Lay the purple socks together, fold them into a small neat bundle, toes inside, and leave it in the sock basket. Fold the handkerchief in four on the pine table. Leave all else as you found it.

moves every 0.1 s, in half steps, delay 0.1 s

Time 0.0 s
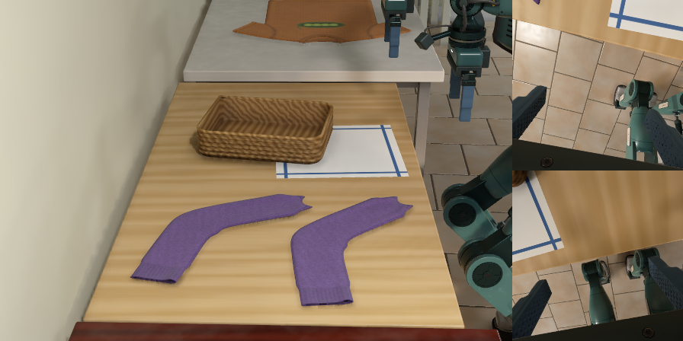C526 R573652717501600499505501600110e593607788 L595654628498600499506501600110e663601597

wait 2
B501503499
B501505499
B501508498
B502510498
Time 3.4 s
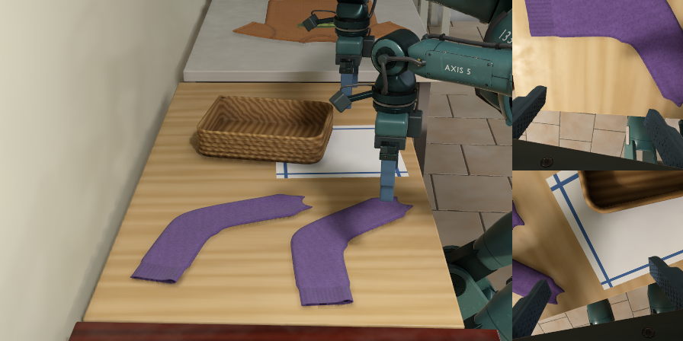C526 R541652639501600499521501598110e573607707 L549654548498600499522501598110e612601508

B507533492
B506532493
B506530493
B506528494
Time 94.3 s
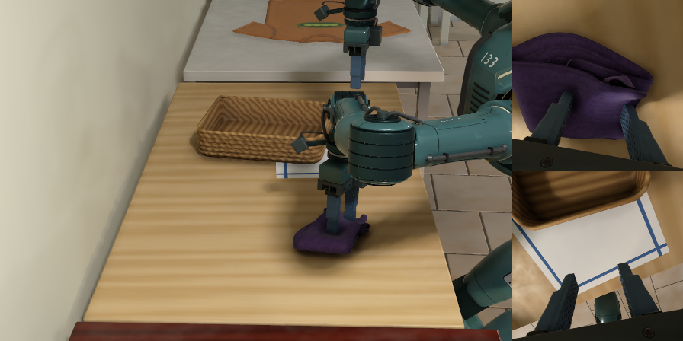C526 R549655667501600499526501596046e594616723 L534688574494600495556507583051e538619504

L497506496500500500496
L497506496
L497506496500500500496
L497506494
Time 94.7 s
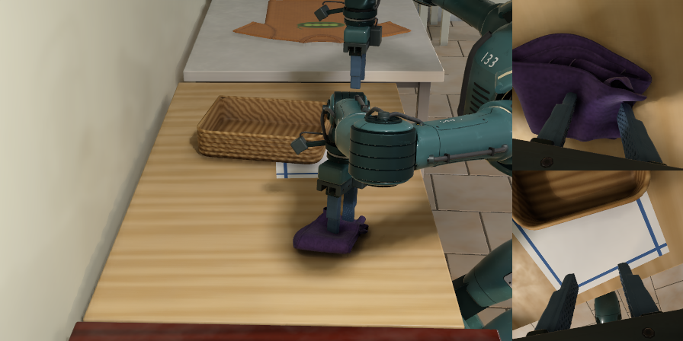C526 R549655667501600499526501596046e594616723 L533688573494600495556507583044e539619504

L497506494500500500496
hold
L497506496500500500496
L497506494
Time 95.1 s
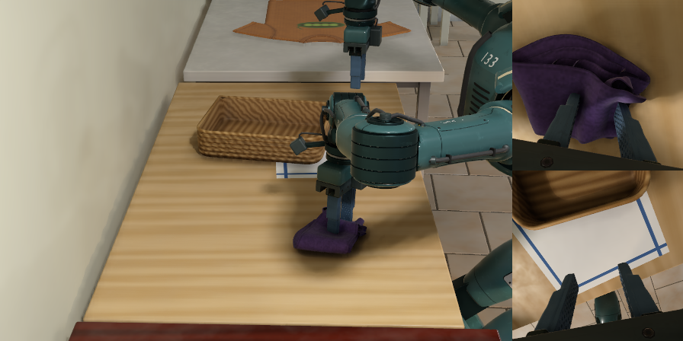C526 R549655667501600499526501596046e594616723 L533688573494600495556507583037e539619503

L497506494500500498496
hold
L497506494500500500496
hold
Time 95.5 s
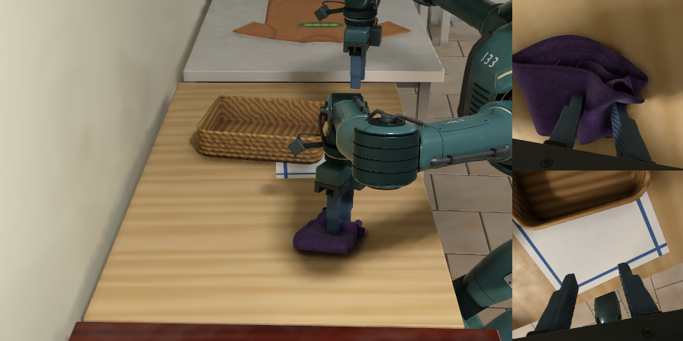C526 R549655667501600499526501596046e594616723 L532688572494600495556507583030e540620502

L497506494500500500496
hold
L497506494498500500496
L497506494
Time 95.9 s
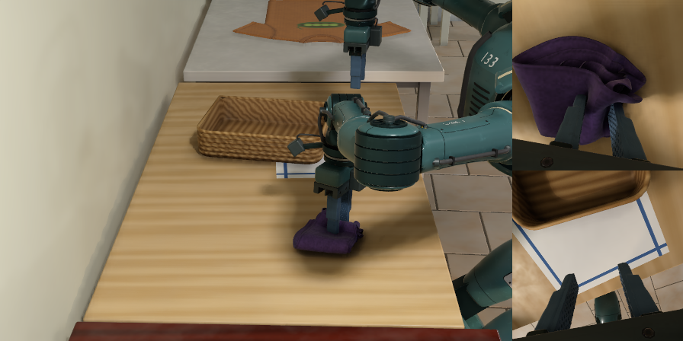C526 R549655667501600499526501596046e594616723 L532688571494600495556507583024e540620501

L497506494500500498496
L497506494
L499506496500500500496
hold
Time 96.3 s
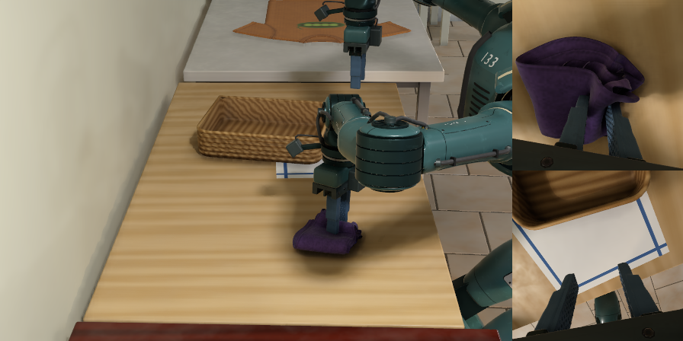C526 R549655667501600499526501596046e594616723 L531688571495600495556507583019e541620501

L500506498500500500496
hold
L500506498498500500496
hold
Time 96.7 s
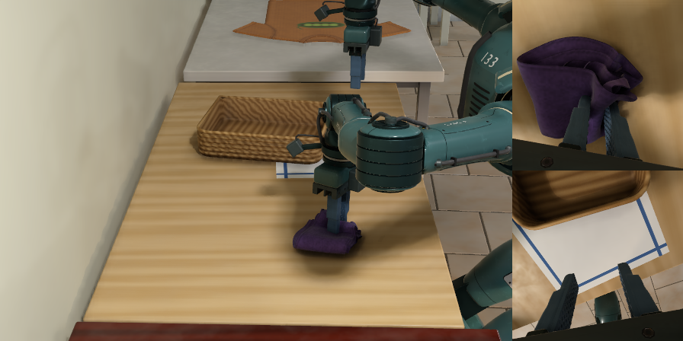C526 R549655667501600499526501596046e594616723 L531688571494600495556507583016e541620501

hold
hold
L500506498500500498496
hold
L500508498500500500506
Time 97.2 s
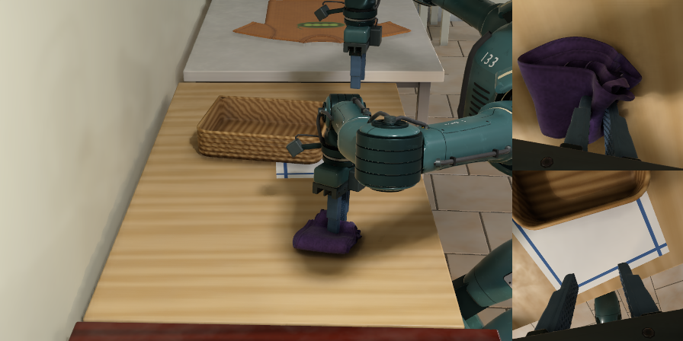C526 R549655667501600499526501596046e594616723 L531688570494600495556507583015e541620501

hold
L500506498
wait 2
L500502498
hold
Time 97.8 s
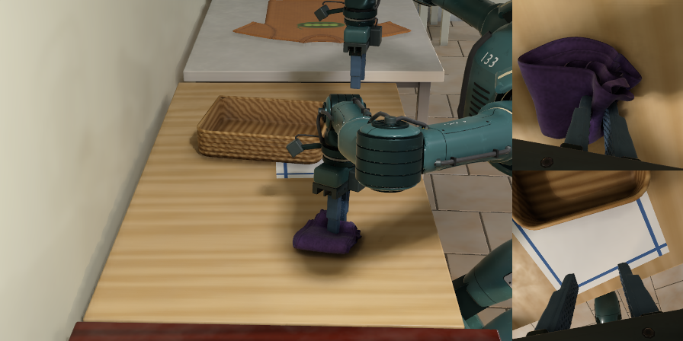C526 R549655667501600499526501596046e594616723 L531688570494600495556507583015e541620501

L500498498502500498506
L499492496
L497486496
L498482498502500500506
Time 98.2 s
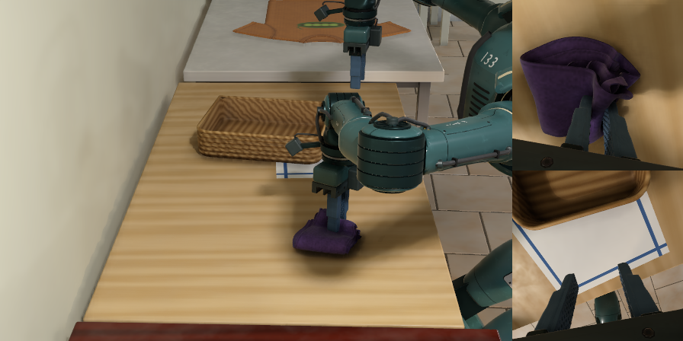C526 R549655667501600499526501596046e594616723 L531687570495600496556506583014e541620500

L498482500
L500482500504500497500
L500480498
L497480496502500498500
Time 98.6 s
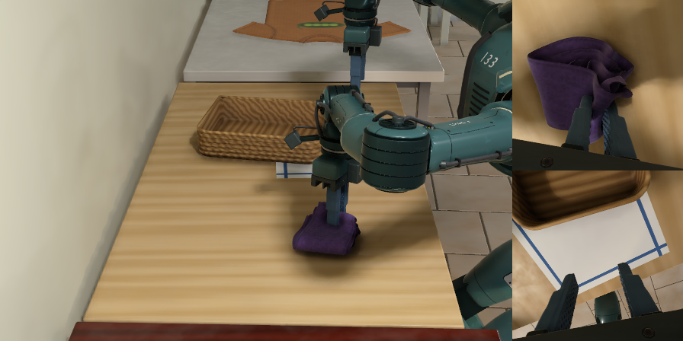C526 R549655667501600499526501596046e594616723 L531683570496600497556504583014e543619498

L498482498502500498500
L498482498
L500482498502500500500
L500484498502500500500
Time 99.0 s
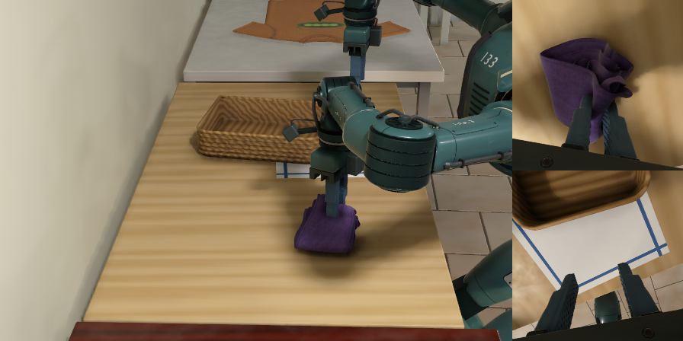C526 R549655667501600499526501596046e594616723 L530679569497600499556502583014e544618497

L500490498502500498500
L498494500
L498498500500500500506
hold
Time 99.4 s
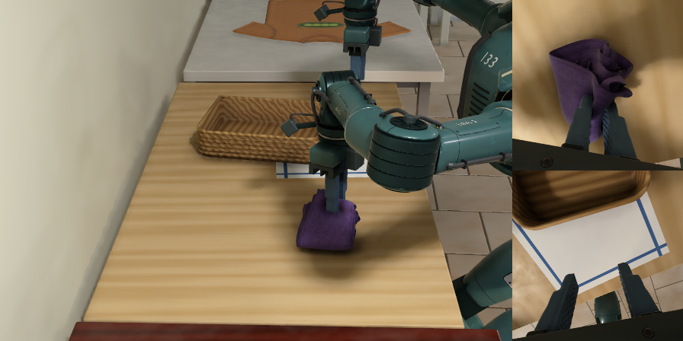C526 R549655667501600499526501596046e594616723 L530676569498600500556501583014e545617496

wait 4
L500498500
L500496500500502500500
L500492500
L500490500500504500500
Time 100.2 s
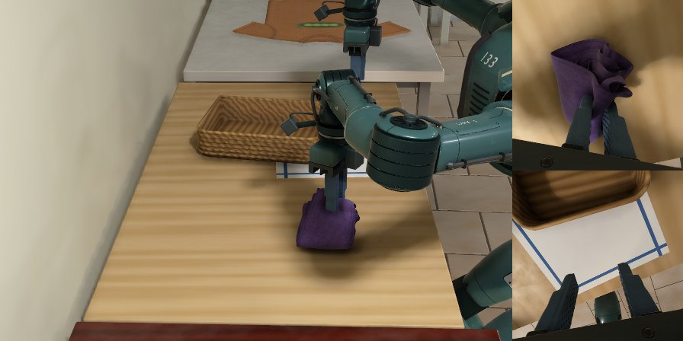C526 R549655667501600499526501596046e594616723 L530676569498600500556501583014e545617496

L498484500500506500500
L498480502500506500500
L499476504500508500500
L497472505500510500500
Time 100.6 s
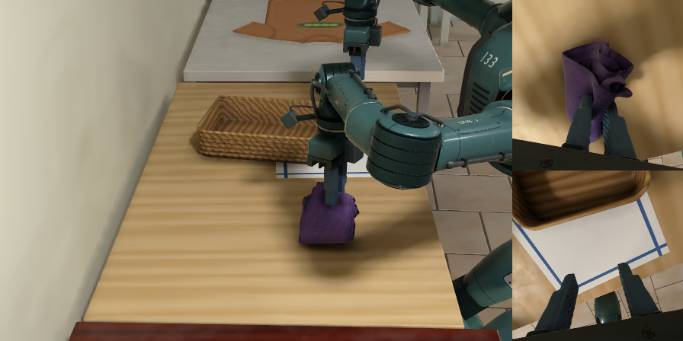C526 R549655667501600499526501596046e594616723 L530672569498600500559501581014e545616497

L495470507502510500500
L495470509500512500500e499482504
L498472511500512500500
L496474511500512500500
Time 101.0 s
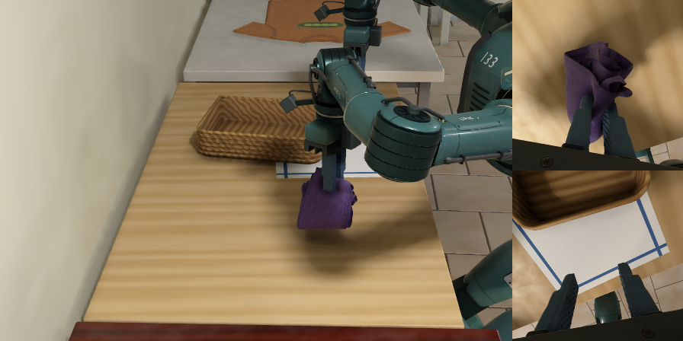C526 R549655667501600499526501596046e594616723 L529666570498600501565501576014e544613498

L494478511500512500500
L494482513500514500500
L496486515500524500500
L495486517500534502506
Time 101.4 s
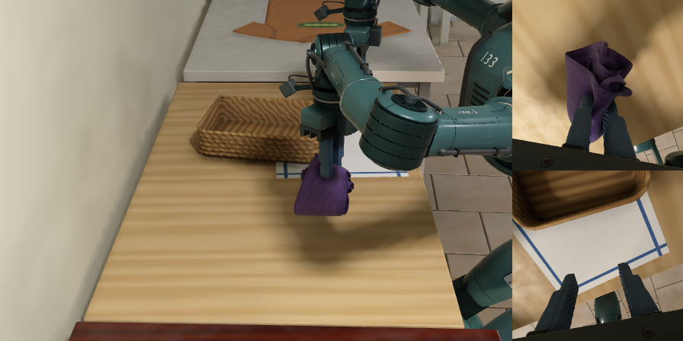C526 R549655667501600499526501596046e594616723 L528661573498600501572501569014e543611500

L493486519500536502500
L494486521500536500500
L494488523500538500500
L495488527500538500506e488488524
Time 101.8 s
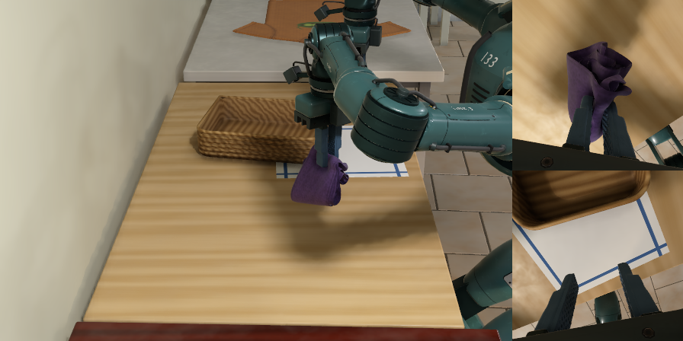C526 R549655667501600499526501596046e594616723 L526658577498600501588501548013e540610504

L493488530500536500500
L494488534500536500500
L492490536500538500500
L492490536500538500506
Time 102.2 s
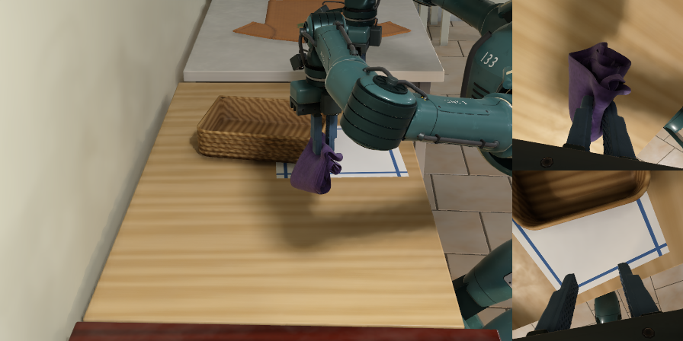C526 R549655667501600499526501596046e594616723 L525655584499600502598501522013e537608511

L492492538500538500500
L493492540502536502500
L491492544502536502500
L491494544500536500500e488492545
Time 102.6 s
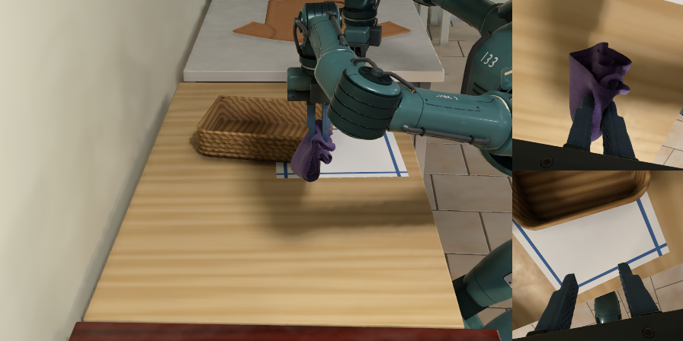C526 R549655667501600499526501596046e594616723 L523653592499600502600501493012e534607519

L491496544500536500506
L491496544500534502500
L492498538500528500500
L494498534500524500500
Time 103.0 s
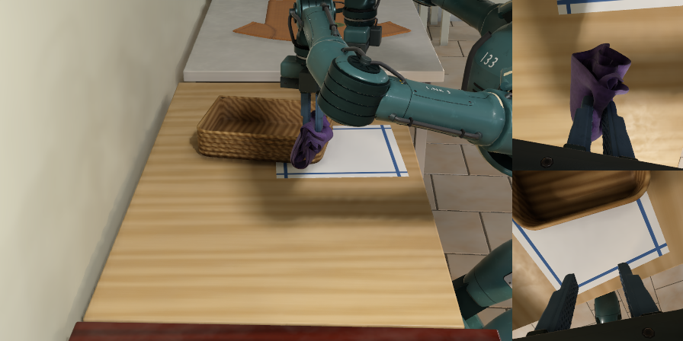C526 R549655667501600499526501596046e594616723 L521652602499600503594501467012e531607528

L494498525500518500500
L495500519500514502500
L496500513502508502500
L499500508502506500500
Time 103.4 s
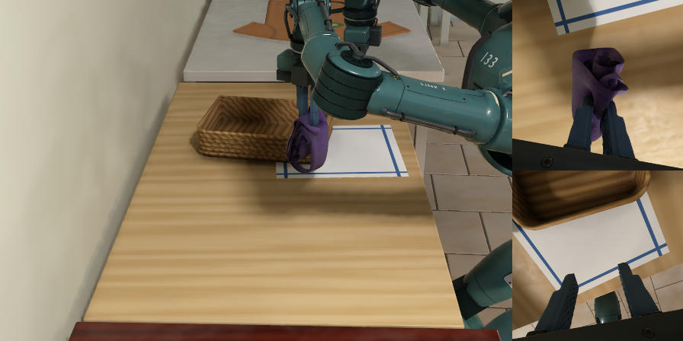C526 R549655667501600499526501596046e594616723 L519652608500600502589501454012e529607534

hold
hold
hold
hold
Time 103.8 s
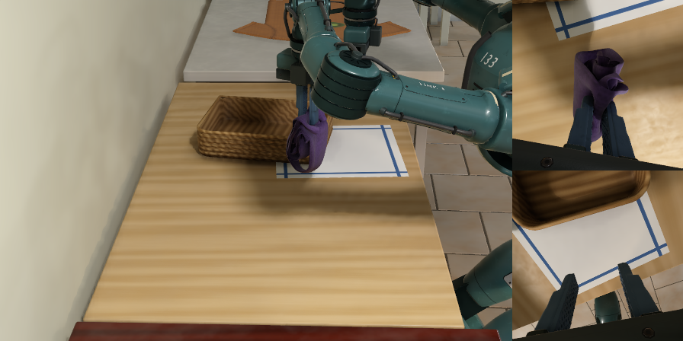C526 R549655667501600499526501596046e594616723 L519652609500600503587502451012e529607535

hold
hold
hold
hold
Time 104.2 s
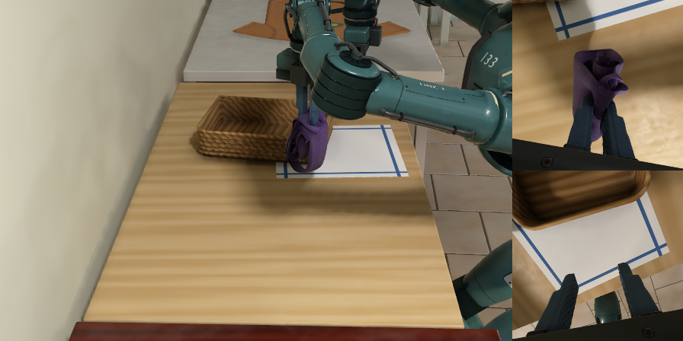C526 R549655667501600499526501596046e594616723 L519652609500600503587502451012e529607535

hold
hold
hold
hold
